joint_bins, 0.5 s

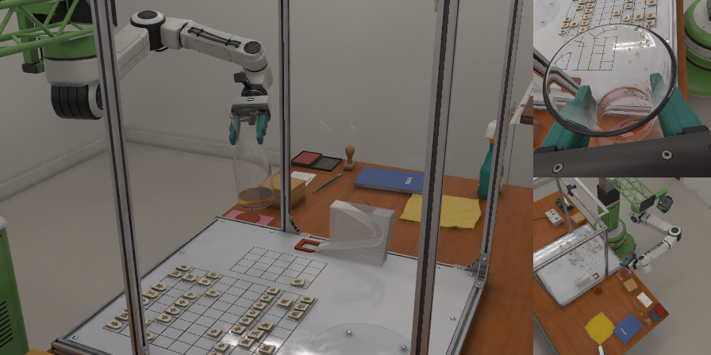R joints -14 105 96 110 20 67 93, 559 -322 959, -80 -25 -55, -24 97 -9, 61. Torso joints 295. Camera -813 -1090 1497, 82 43 -38, 45 -89 -2

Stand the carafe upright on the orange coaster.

130 120 142 122 127 129 129 140 129
